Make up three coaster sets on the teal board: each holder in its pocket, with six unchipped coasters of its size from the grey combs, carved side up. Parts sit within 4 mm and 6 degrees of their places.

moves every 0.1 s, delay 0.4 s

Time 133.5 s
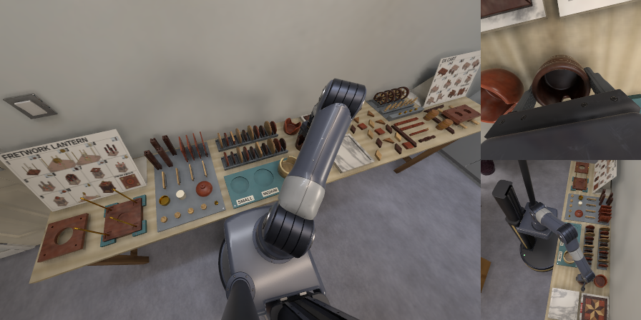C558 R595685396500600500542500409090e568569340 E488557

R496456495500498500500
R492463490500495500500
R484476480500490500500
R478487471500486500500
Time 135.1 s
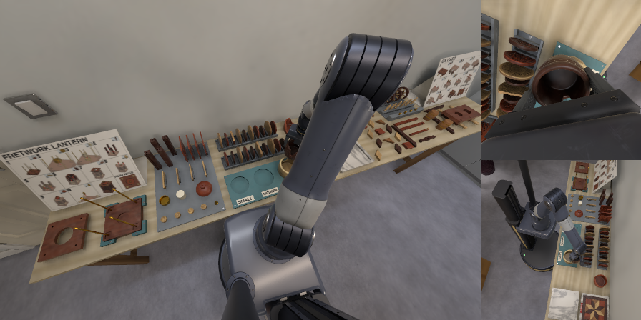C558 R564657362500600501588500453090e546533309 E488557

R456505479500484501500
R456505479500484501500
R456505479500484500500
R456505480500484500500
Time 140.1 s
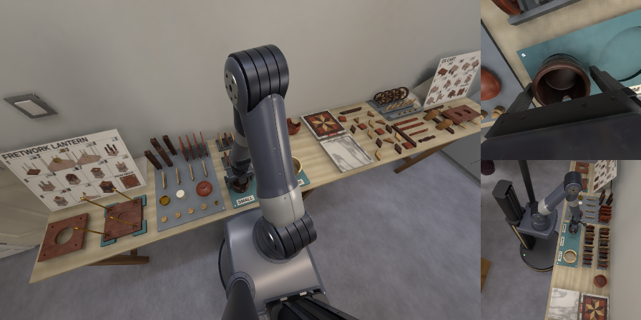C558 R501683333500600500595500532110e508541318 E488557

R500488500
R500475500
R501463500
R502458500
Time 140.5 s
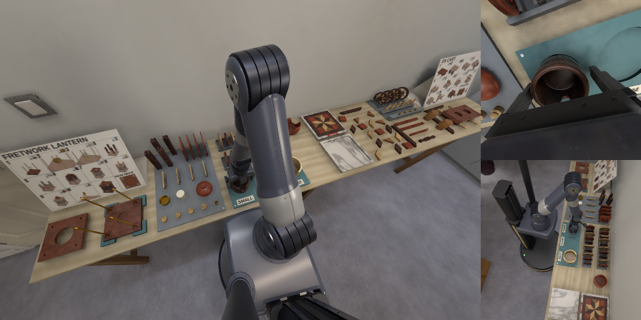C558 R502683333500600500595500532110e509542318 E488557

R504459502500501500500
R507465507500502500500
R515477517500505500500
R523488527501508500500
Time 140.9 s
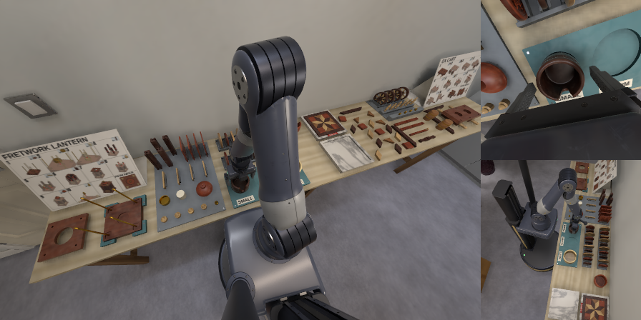C558 R502671333500600501595500532110e516532304 E488557

R528496533501509500500
R530499535501510499500
R531500536501510499500
R530500535501510500500
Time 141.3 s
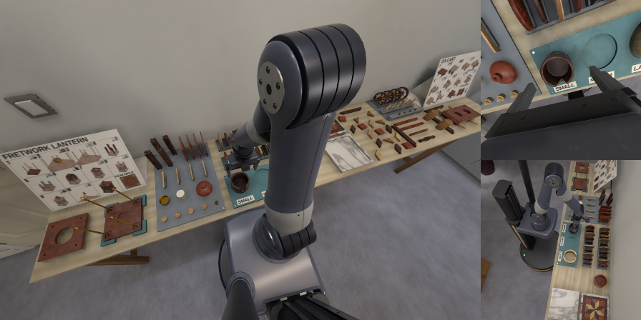C557 R506658338500600501596500527110e523528297 E488557

R530500535502510500500
R530500535502510499500
R530500535502510499500
R530500535501510499500
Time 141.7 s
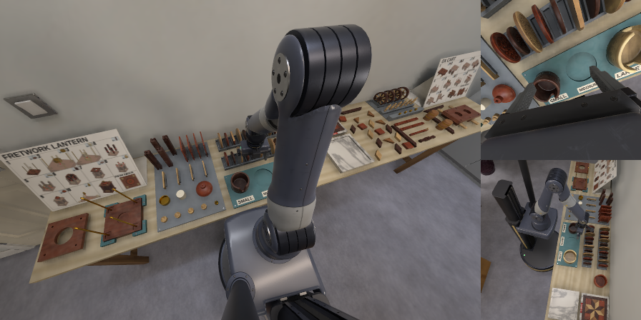C558 R519658353500600502599500512110e528531305 E488557

R530499534501510499500
R530499534502510500500
R530499534502510500500
R531499535501510499500
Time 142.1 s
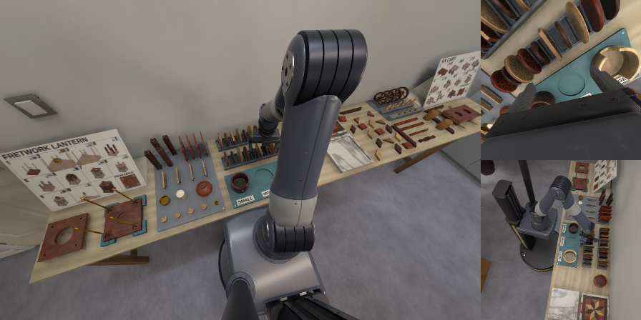C558 R532658369501600504600499497110e533535314 E488557

R531499535501510499500
R530500535502510500500
R529500535502510500500
R529500534502510499500
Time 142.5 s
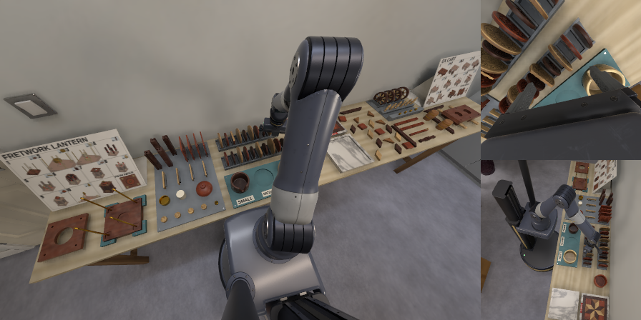C558 R545658384502600505598499482110e539540322 E488557

R529501533502510499500
R529504533502509500500
R529508533501507500500
R528511533501506499500
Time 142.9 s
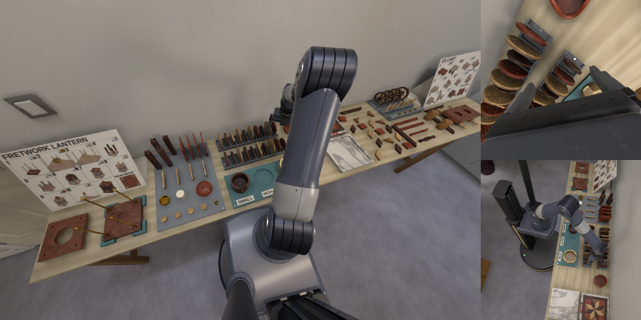C558 R558658400503600507594499467110e545548331 E488557

R528513533501506499500
R527513531501506499500
R523511525502505500500
R515507517502503500500
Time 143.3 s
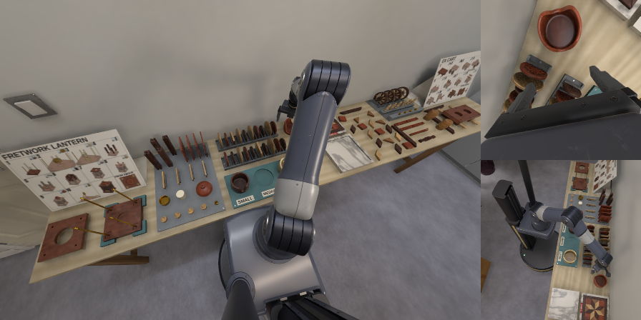C558 R571660414504600507589500455110e551561340 E488557

R507503507
hold
hold
hold
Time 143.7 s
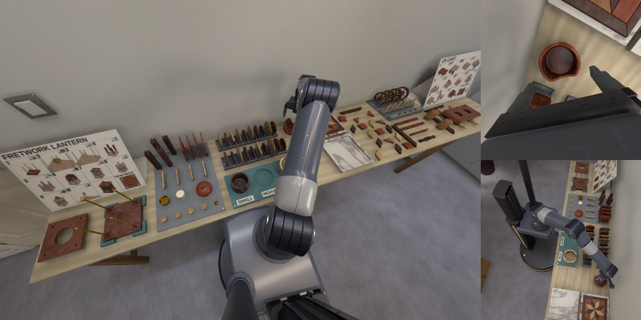C558 R581665426505600508586500449110e556573346 E488557

hold
hold
R499498499
hold
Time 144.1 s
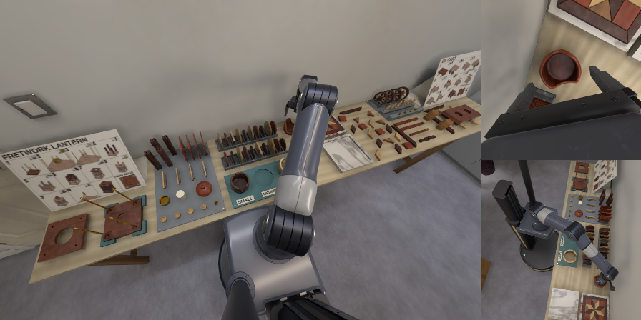C558 R583666428506599509585500448110e557576348 E488557

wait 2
R500507499
R499515500
R499521500
R500524500
R501527500
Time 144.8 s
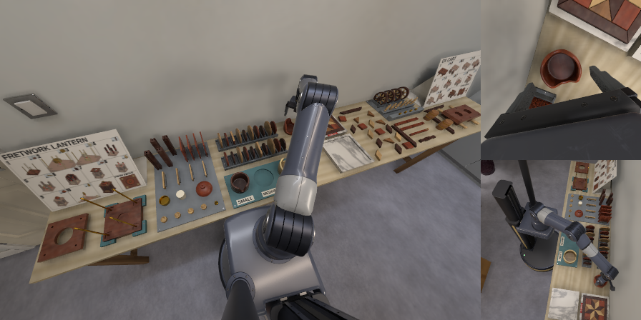C558 R582666428506599509585500448110e557576348 E488557

R501526501500500499500
R501520501
R500513501500500500500
R501506500
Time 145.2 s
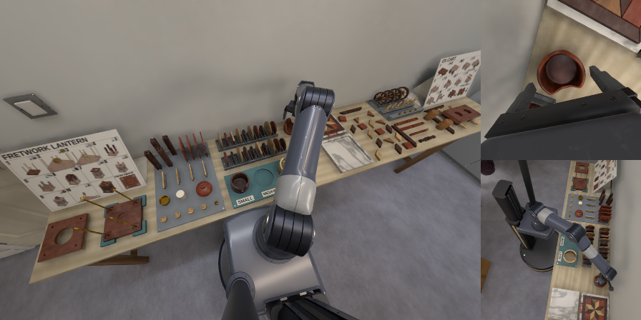C558 R582677428505599509585500448110e557582350 E488557

hold
R500499499
hold
R500499499500500500460
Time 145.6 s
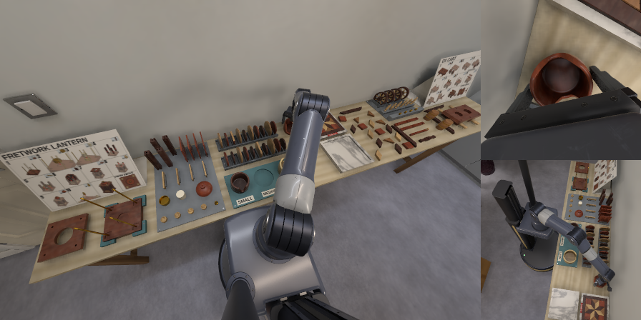C558 R583685429506599508585499448110e558587352 E488557

R500499499500500500460
R500499499500500500460
R499499499500500500460
R499499499500500500490
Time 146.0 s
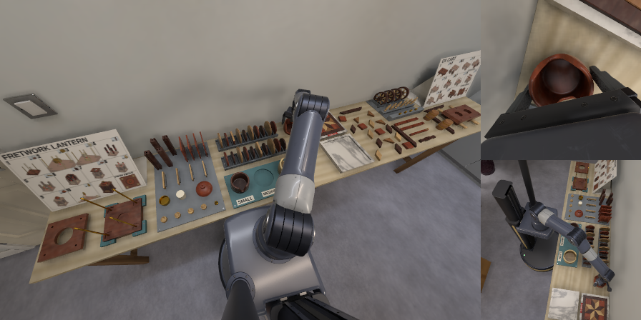C558 R583685429506599509585499448108e558587352 E488557

R500499499500500500490
R500499499500500500490
hold
hold
hold
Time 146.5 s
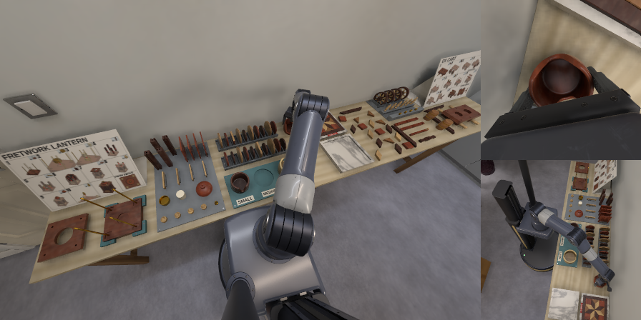C558 R583685429506599508585499448099e558587352 E488557

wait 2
R500487499
R500473497
R499462493500498500500
R498458487500497500500
R499455482500497500500
R499456478500496500500
R494463475500494500500
R489470471499493500500
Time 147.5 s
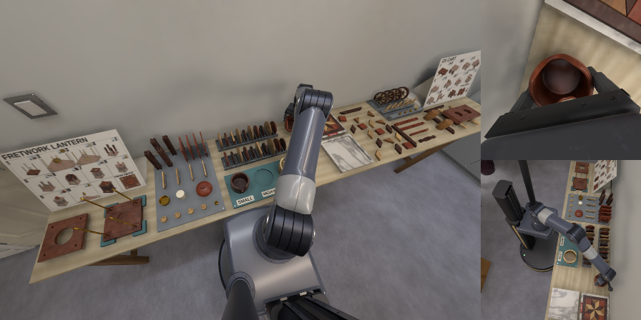C558 R582673427506599509586499449099e557576348 E488557

R482483467499491500500
R477493462500489500500
R474497459500489500500
R473498458499488500500
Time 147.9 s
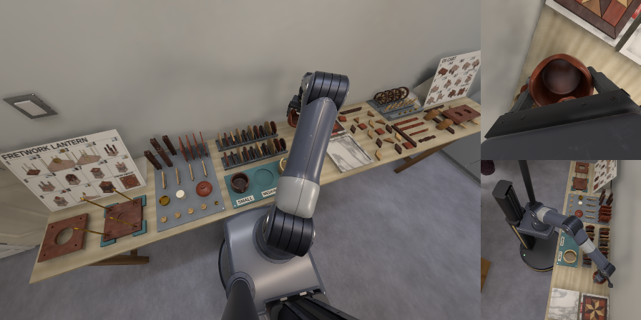C558 R581656418505599510590499456099e554559338 E488557

R473499460499488500500
R474500460500489500500
R474499458500488500500
R474498458499488501500
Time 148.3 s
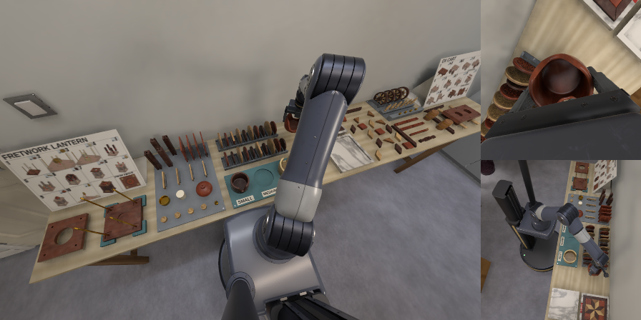C558 R572653403504599510595499469099e550548329 E488557

R474498460499489501500
R474499461500489500500
R473500460500488500500
R474500459500488500500
